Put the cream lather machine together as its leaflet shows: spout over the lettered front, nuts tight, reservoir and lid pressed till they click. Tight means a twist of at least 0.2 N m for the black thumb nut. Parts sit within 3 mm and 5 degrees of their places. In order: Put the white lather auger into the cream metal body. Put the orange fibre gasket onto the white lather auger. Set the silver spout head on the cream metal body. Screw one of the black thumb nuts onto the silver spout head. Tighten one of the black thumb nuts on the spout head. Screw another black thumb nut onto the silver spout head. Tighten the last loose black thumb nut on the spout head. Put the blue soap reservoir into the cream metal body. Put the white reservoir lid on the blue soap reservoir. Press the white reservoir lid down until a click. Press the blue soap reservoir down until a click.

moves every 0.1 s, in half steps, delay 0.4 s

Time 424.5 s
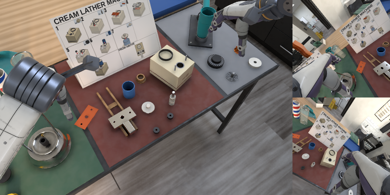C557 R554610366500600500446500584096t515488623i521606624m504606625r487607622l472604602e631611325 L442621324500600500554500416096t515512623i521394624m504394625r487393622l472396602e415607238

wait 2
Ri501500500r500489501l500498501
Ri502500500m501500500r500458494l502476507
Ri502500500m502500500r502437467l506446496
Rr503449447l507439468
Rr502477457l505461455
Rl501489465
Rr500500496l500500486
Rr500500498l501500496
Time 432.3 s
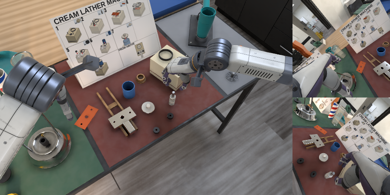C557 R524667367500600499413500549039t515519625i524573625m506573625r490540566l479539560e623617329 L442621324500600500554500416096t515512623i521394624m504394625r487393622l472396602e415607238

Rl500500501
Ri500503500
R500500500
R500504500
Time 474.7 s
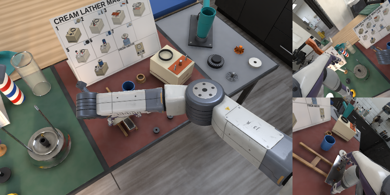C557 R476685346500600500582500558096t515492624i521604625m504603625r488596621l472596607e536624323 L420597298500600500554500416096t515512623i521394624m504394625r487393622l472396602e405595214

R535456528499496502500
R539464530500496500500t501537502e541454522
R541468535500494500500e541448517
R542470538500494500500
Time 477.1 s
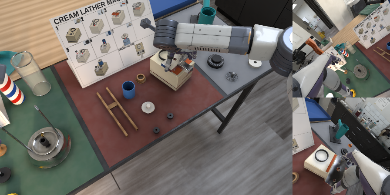C557 R526657389498600499569502572096t515492624i521604625m504602625r488596621l472596607e587596340 L420597298500600500554500416096t515512623i521394624m504394625r487393622l472396602e405595214

R503510504
hold
R500498500500498500500
hold
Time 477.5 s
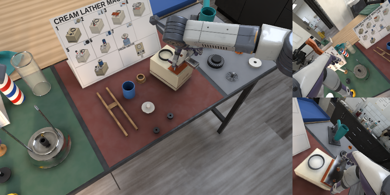C557 R533659396497600499569502573096t515492624i521604625m504602625r488596621l472596607e590596340 L420597298500600500554500416096t515512623i521394624m504394625r487393622l472396602e405595214

hold
R501500498
hold
R499502497500498500500
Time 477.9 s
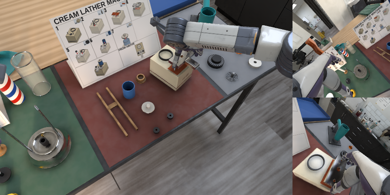C557 R534661396498600499568502573096t515492624i521604625m504602625r488596621l472596607e590597340 L420597298500600500554500416096t515512623i521394624m504394625r487393622l472396602e405595214

R499504497
R501504498t500537502
R501504498
R498504499
R498504499
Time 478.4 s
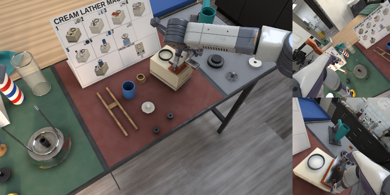C557 R534661396497600499568502574096t515492624i521604625m504602625r488596621l472596607e591597340 L420597298500600500554500416096t515512623i521394624m504394625r487393622l472396602e405595214

R501504498
R501502498
hold
hold
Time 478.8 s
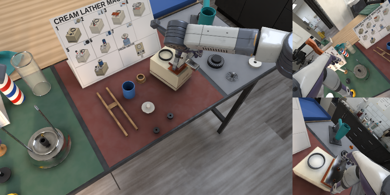C557 R534662396497600499568502574096t515492624i521604625m504602625r488596621l472596607e591598340 L420597298500600500554500416096t515512623i521394624m504394625r487393622l472396602e405595214

R500502500
R500504500
R500506500
R500508500
R500510500
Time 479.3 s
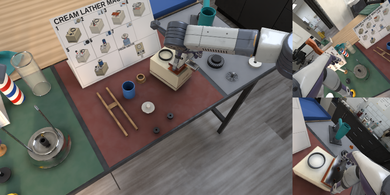C557 R534663396497600499568502574096t515492624i521604625m504602625r488596621l472596607e591598340 L420597298500600500554500416096t515512623i521394624m504394625r487393622l472396602e405595214

R500510500
R500508500
R500508500t500536502i500478504
R500508500
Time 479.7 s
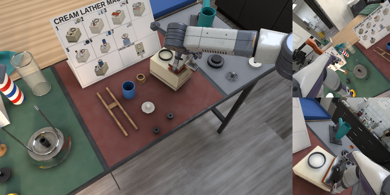C557 R534664396497600499568502574096t515492624i521604625m504602625r488596621l472596607e591599340 L420597298500600500554500416096t515512623i521394624m504394625r487393622l472396602e405595214

R500508500
R500508500
R500506500
R501504498t500535503i499479504m500484501
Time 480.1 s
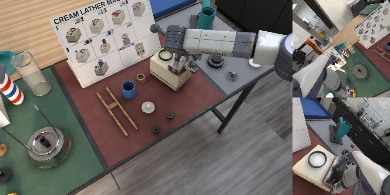C557 R534667396497600499567502574096t515492624i521604625m504602625r488596621l472596607e590600340 L420597298500600500554500416096t515512623i521394624m504394625r487393622l472396602e405595214

R501502498
hold
Rt501537503i500478504
Rt501540502i500477504m500483500
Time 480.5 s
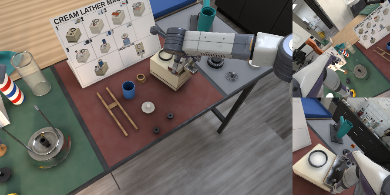C557 R534669396497600499567502574096t515492624i521604625m504602625r488596621l472596607e590601340 L420597298500600500554500416096t515512623i521394624m504394625r487393622l472396602e405595214

Rt501541502i499476504
R500502500t501531503i499482503m500487500
Rt500510502i500494501m500495500
Rt500499500i500501500m500501500r500501500l500501500
Rt500497499i500503499m500503500r500504500l500503499
Rt500496498i500505498m500505499r500506500l500504498
Rt500490495i500511494m500511495r500517496l501510494
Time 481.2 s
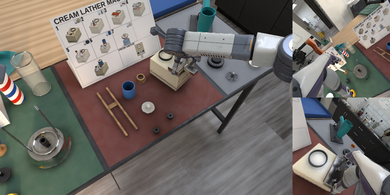C557 R534669396498600500568502574096t515491624i521603625m504602626r488596621l472596607e590601340 L420597298500600500554500416096t515512623i521394624m504394625r487393622l472396602e405595214

Ri500513493m500508496
Rt500495497i500511493l501507496
Ri500505497l499506496
Ri500497500l499504497
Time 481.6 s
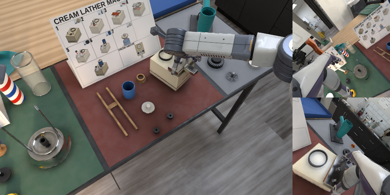C557 R534669396498600499568502574096t515488623i521606624m504607625r488601621l472599605e590601340 L420597298500600500554500416096t515512623i521394624m504394625r487393622l472396602e405595214

hold
hold
hold
hold
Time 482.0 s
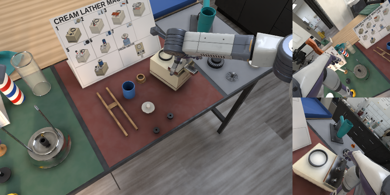C557 R534670396497600499567502574096t515481619i521617618m504613621r488614618l472608599e590601340 L420597298500600500554500416096t515512623i521394624m504394625r487393622l472396602e405595214

R500498500
R500488500
R501476498
R501462498e503478499
R500452496
R496456485501490498500
